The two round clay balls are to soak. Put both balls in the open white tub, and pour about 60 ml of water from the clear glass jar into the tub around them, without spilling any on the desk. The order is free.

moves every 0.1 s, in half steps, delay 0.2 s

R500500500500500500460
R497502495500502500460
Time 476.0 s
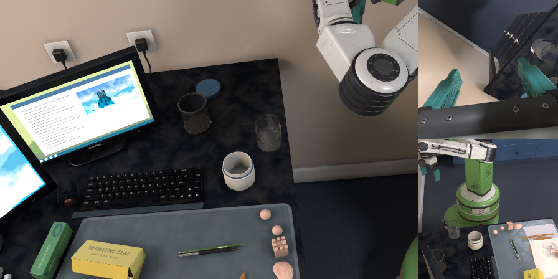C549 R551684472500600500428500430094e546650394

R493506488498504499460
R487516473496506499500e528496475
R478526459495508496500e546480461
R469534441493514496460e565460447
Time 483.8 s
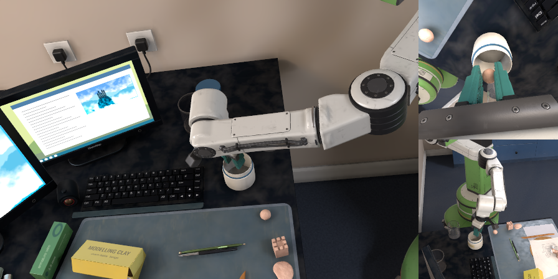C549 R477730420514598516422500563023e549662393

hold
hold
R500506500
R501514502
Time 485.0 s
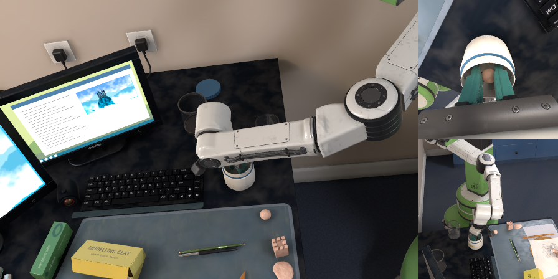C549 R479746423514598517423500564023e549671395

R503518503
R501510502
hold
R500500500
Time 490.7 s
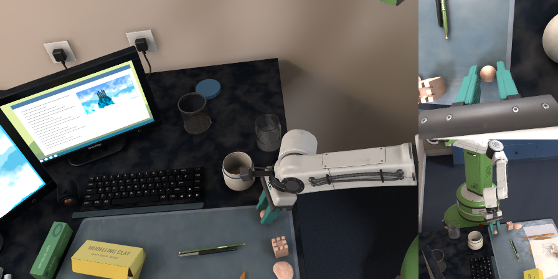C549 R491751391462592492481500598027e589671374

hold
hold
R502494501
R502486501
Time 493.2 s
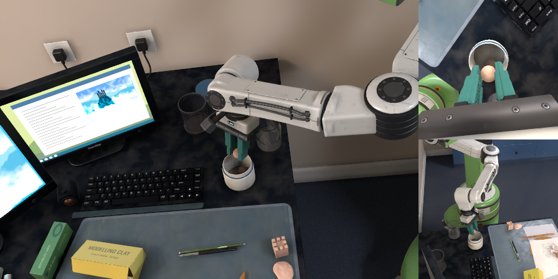C549 R479730423488598485423500564025e555661388

R495536495
R493546494e498516506
R494550492e498520508
R494548492
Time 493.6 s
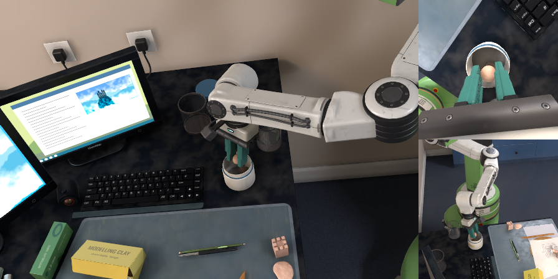C549 R478737422488598486423500564025e555665389

R495544495
R497538495
R497530495
R497518497
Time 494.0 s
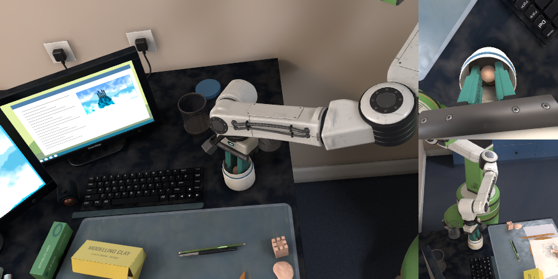C549 R477747421488598486423500564025e555670391

R498510499
hold
hold
R500500500
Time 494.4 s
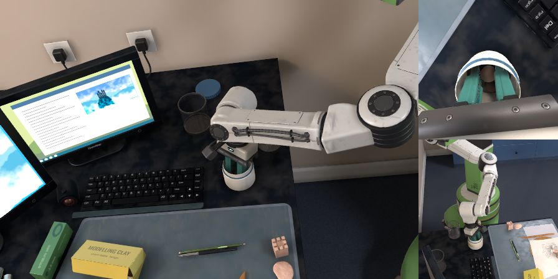C549 R476750420488598486423500564025e554671391

hold
R500500500500500500503
hold
R500498500
R502492501
R503484503
R505470504
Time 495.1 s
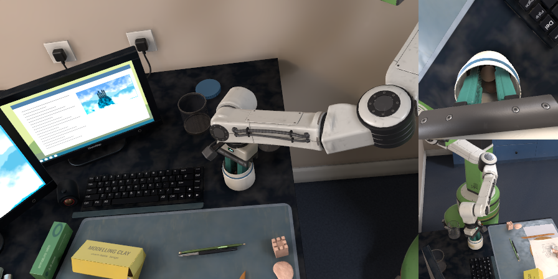C549 R476750420488598486423500564028e554671391

R505458504
R507446506
R508440508
R508436508e498462491
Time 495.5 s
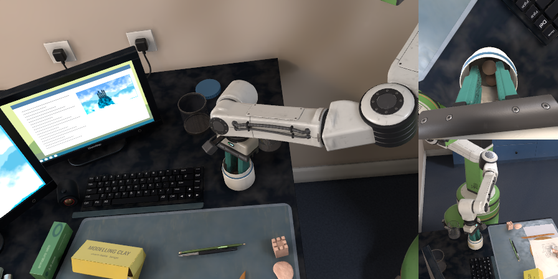C549 R477743421487598486423500564028e555667389

R508440508e498458491
R506452508e497470495
R505470505
R501486502
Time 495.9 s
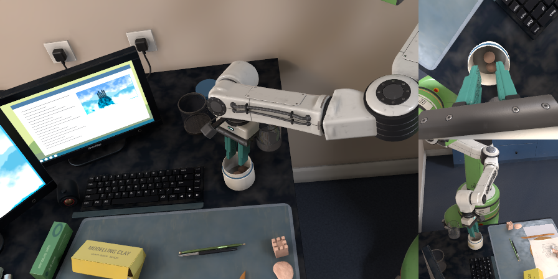C549 R479730423487598486423499564028e555660387

R500494500
hold
hold
R504500501499502502540
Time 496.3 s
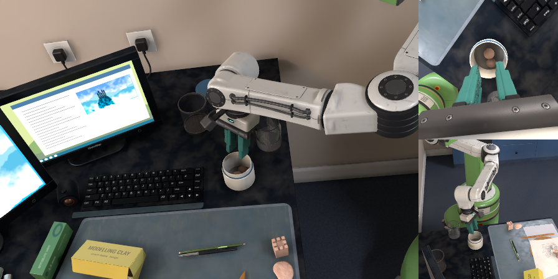C549 R479727423488598486423500564028e555659387

R507500504498508506540
R510498507497514512540
R514496510495520517540
R521494512494528523540
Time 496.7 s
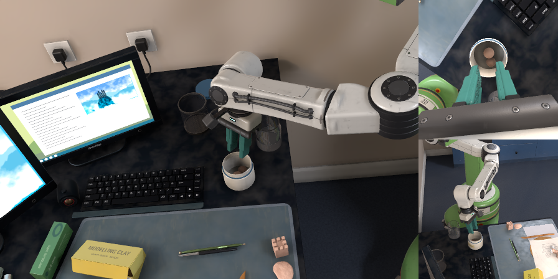C549 R480727424483597485427497568031e557659386

R525492515492532527540
R526492518493536531540
R528492518493538531537
R530492519493538531500
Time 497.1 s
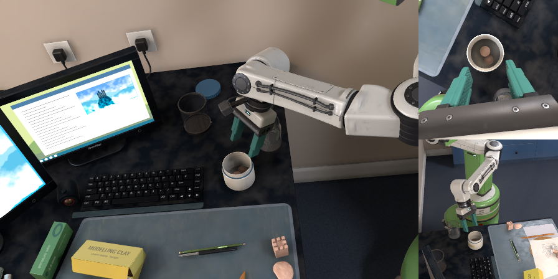C549 R485726427461591487446489583067e568659379

R530490521491538531500
R531490523493538531500
R531490523493538531500
R531490521493538533500
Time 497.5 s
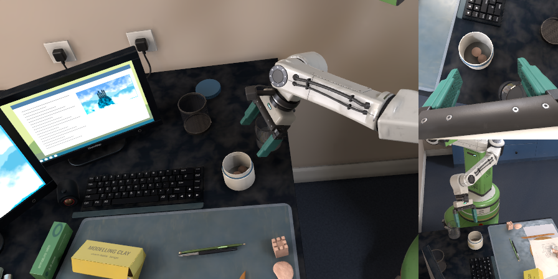C549 R491724432439579496474485595094e582661374

R531490521493538533500
R533490524493536531500
R536494527491536531500
R541502526492536529500
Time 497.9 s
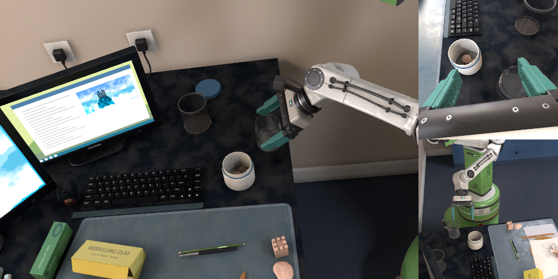C549 R498722437423562511505488599094e597663371

R542512526494534528500
R539518523495528524500
R534520520495520517500
R525518515497514512500
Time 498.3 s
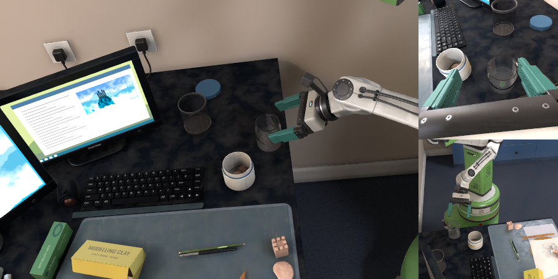C549 R506724442416547528530497595094e611667371

R518516511498510506500
R509508505499504502500
R504502501
hold
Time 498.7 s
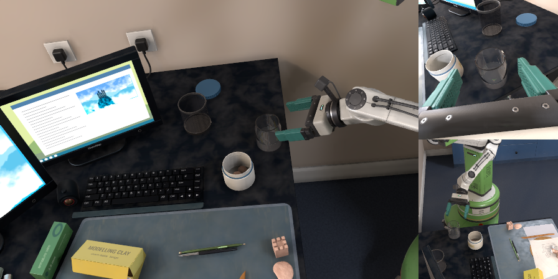C549 R510727445416543533537500593094e616670371

hold
R495508503
R488520505
R481536509
R474548511
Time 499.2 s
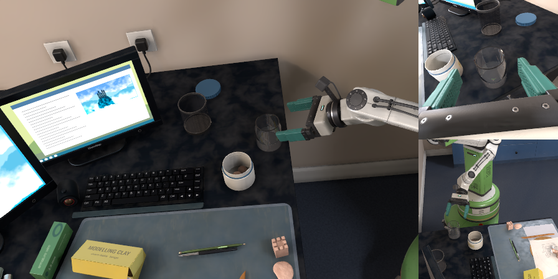C549 R510728445416543533537500593094e615672372

R469556516502500501500e476558520
R466558518e475558524
R469548514e473546522
R473534513
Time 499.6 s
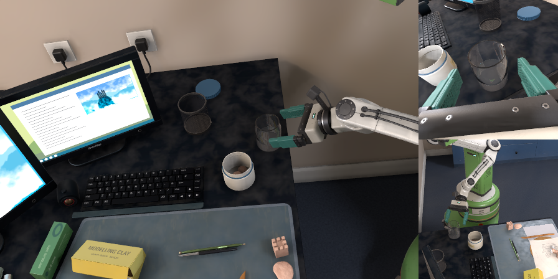C549 R504739448416542534537499593094e610683376

R483518510
R488508505
hold
hold
